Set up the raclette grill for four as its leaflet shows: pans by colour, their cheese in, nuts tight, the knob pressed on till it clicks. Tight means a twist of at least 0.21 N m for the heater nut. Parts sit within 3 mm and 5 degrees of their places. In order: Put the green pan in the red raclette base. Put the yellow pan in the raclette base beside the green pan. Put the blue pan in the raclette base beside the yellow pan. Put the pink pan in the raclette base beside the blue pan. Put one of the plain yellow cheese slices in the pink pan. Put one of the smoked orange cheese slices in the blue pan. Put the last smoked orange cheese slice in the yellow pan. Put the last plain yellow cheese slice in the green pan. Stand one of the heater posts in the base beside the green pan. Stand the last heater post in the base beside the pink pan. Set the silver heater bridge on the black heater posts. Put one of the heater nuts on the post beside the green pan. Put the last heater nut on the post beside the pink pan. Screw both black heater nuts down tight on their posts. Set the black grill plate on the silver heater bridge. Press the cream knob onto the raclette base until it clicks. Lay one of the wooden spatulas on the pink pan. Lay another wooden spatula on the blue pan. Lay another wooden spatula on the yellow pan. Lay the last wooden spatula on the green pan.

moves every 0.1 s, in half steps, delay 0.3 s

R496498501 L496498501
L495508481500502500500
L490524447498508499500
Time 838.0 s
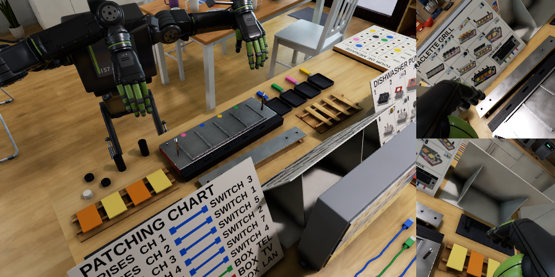C545 R443624415500600500539500408096t515488623i521606624m504606625r487607622l472604602e364590408 L522628473500600500461500592096t515512623i521394624m504394625r487393622l472396602e522628553

L487538419496512499500
L487544406496512499500
L488546400495512497500
L487546396493512498500
L485544396493514498500
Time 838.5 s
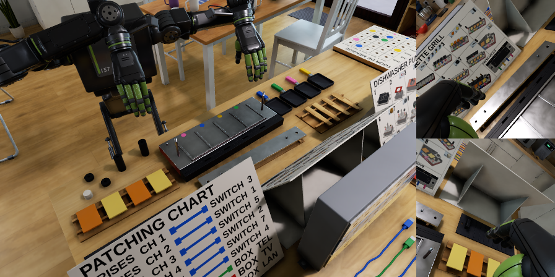C545 R443624415500600500539500408096t515488623i521606624m504606625r487607622l472604602e364590408 L520634460500600499467501594096t515512623i521394624m504394625r487393622l472396602e523622551

L485542398494514500500e504438422
L486538407494512500500
L489536418494510500500
L494522446494508500500
L496508478496504499500
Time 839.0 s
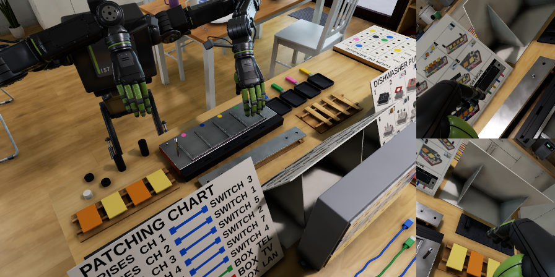C545 R443624415500600500539500408096t515488623i521606624m504606625r487607622l472604602e364590408 L517647432501600496478504598096t515512623i521394624m504394625r487393622l472396602e525602536

hold
hold
hold
hold
L496498499
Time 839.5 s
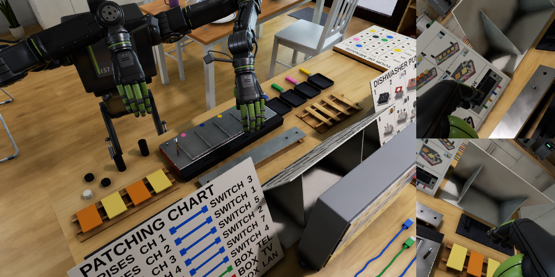C545 R443624415500600500539500408096t515488623i521606624m504606625r487607622l472604602e364590408 L517651423501600493483507598096t515512623i521394624m504394625r487393622l472396602e525597525

L494496500
hold
hold
L499496502
hold
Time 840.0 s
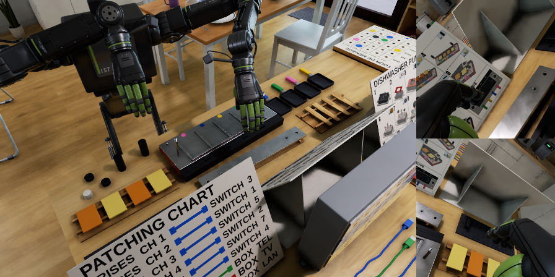C545 R443624415500600500539500408096t515488623i521606624m504606625r487607622l472604602e364590408 L516651422501600493483507598096t515512623i521394624m504394625r487393622l472396602e525597525

B500501501
B499504509
B497510523
B495516538
B493522551
B492527562
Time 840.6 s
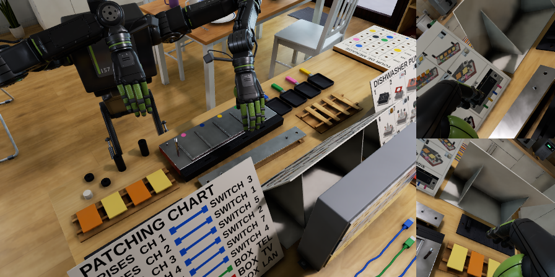C545 R444624416500600501540501408096t515488623i521606624m504606625r487607622l472604602e365590408 L517651424501600493482507598096t515512623i521394624m504394625r487393622l472396602e525597527

B491530569
B490531571
B490531571
B491529566
B492525558
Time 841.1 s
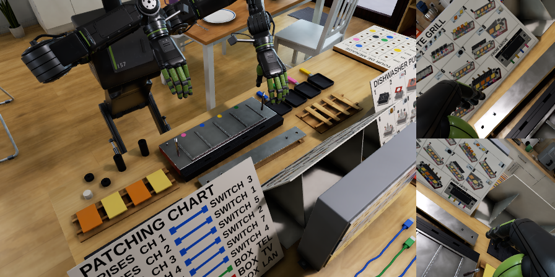C545 R472624436500600500558500418096t515488623i521606624m504606625r487607622l472604602e396590413 L542651459502600493463507593096t515512623i521394624m504394625r487393622l472396602e529597561

B494520547
B496515535
B498509520
hold
hold
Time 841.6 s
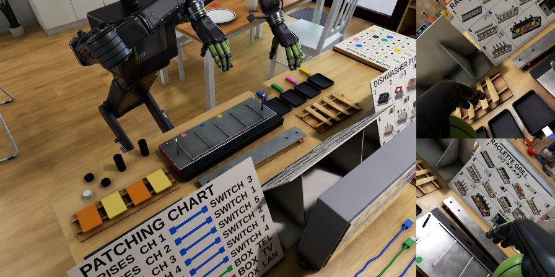C545 R498624467500600500575500434096t515488623i521606624m504606625r487607622l472604602e429590426 L561651505504600494443507582096t515512623i521394624m504394625r487393622l472396602e524597601

hold
hold
hold
hold
hold
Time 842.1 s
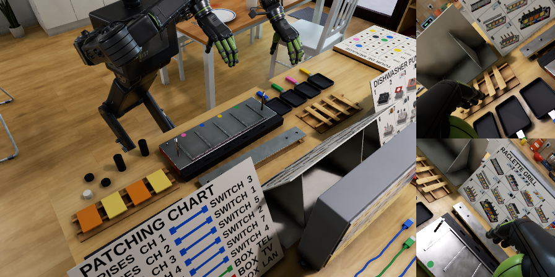C545 R501624471500600501577501436096t515488623i521606624m504606625r487607622l472604602e433590428 L562651511504600494440507580096t515512623i521394624m504394625r487393622l472396602e523597606

hold
hold
hold
hold
R497500503502500499500
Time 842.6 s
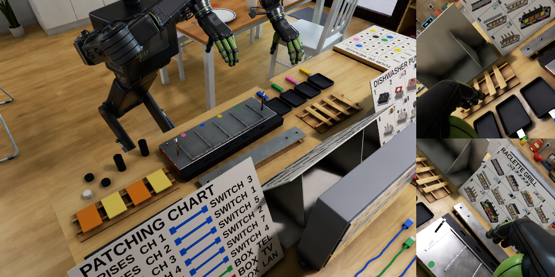C545 R501624472500600500577500436096t515488623i521606624m504606625r487607622l472604602e434590429 L563651512504600494440507579096t515512623i521394624m504394625r487393622l472396602e523597607

R498502507508502500500
R496506509516502498500e495502495
R497510513522504498500e490500492
R497512519528506497500e489504490
R497512526534508497500e488508487
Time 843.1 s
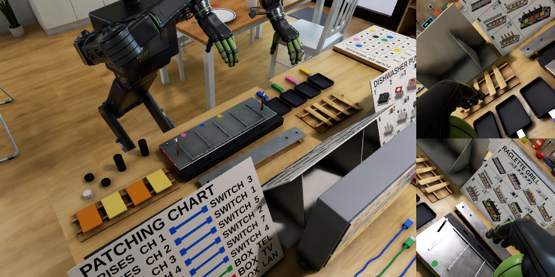C545 R501625473500600504577503436096t515488623i521606624m504606625r487607622l472604602e434591429 L563651512504600494440507580096t515512623i521394624m504394625r487393622l472396602e523597607

R494512531541510499500e485510483
R493510535548514500500e483510482
R494506539556518502500e478512479
R492500541563522502500e475514478
R492490541569528504500e471514477
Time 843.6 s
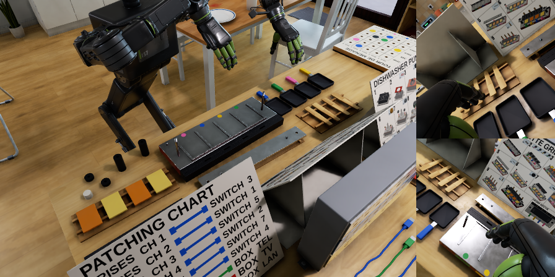C545 R501628481503594535572522434096t515488623i521606624m504606625r487607622l472604602e430592425 L563651512504600494440507580096t515512623i521394624m504394625r487393622l472396602e523597607

R494478539577532509500e469514477
R497468536582536511500e467518476
R501456527587540514500e465518476
R506446513592544519500e462522475
R512436497597548524500e460522475
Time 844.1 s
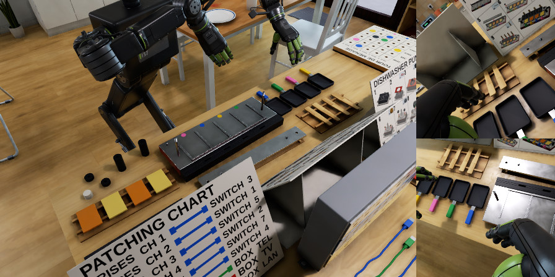C545 R500625494515555582554565446096t515488623i521606624m504606625r487607622l472604602e423595419 L563651512504600494440507580096t515512623i521394624m504394625r487393622l472396602e523597607

R519430476603552529500e456524476
R523428455608554531500e455524479
R527432429610556533500e453526479
R528442404613556534500e452522482
R525456377617558535500e448526483
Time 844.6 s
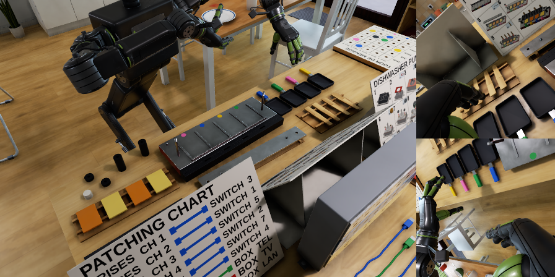C545 R506606493552482584523597507096t515488623i521606624m504606625r487607622l472604602e412600413 L563651512504600494440507580096t515512623i521394624m504394625r487393622l472396602e523597607

R520476358619558535500
R512496342622558532500
R498518331622560530500
R480538325619562526500
R461554324617566521500
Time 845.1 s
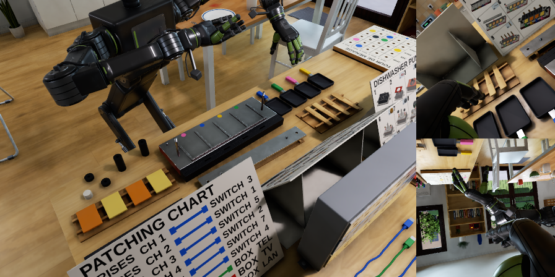C545 R515594459590456501523549584096t515488623i521606624m504606625r487607622l472604602e399606408 L563651512504600494440507580096t515512623i521394624m504394625r487393622l472396602e523598607

R444570327616570515500e446518498
R424578340608572511500e447508502
R410576363600570509500e445502504
R399570386591568507500e452502507
R398562411578564506500e458502507
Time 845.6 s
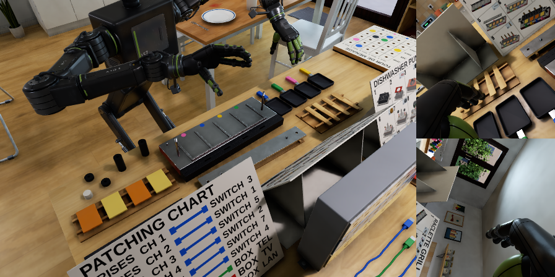C545 R506611409569519430571465561096t515488623i521606624m504606625r487607622l472604602e384612406 L562651511504600494440507580096t515512623i521394624m504394625r487393622l472396602e523597607

R400554434569560504500e456498507
R405544455561552504500e465492509
R409536470557546504500
R417530485551542505500
R424524495547538506500
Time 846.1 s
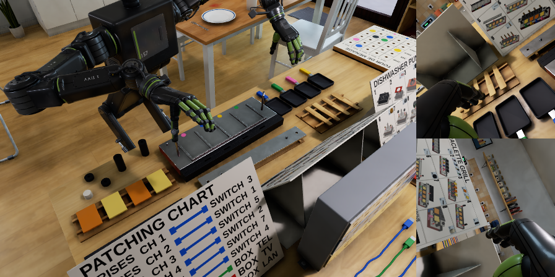C545 R478631384525576440585453477096t515488623i521606624m504606625r487607622l472604602e370613408 L562651511504600494440507580096t515512623i521394624m504394625r487393622l472396602e523597607

R433520505543532505500
R440516510536528505500
R448512514532524504500
R455510516528520503500
R463508516524514504500e483496507
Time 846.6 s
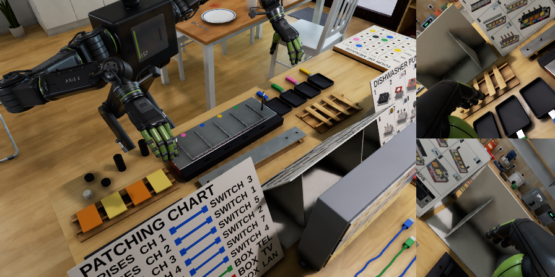C545 R456640383506597474570478432096t515488623i521606624m504606625r487607622l472604602e361613411 L562651511504600494440507580096t515512623i521394624m504394625r487393622l472396602e523597607

R471504514519512503500e489496505
R478502512515510502500e493494504
R486502508511506501500e497496503
R491500505e496502501
R495500503502500501500
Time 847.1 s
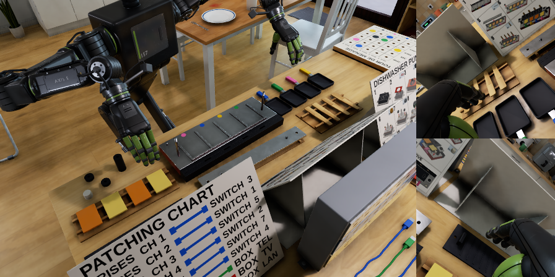C545 R446643387501600497558497419096t515488623i521606624m504606625r487607622l472604602e356613412 L562651511504600494440507580096t515512623i521394624m504394625r487393622l472396602e523597606

hold
hold
hold
hold
hold
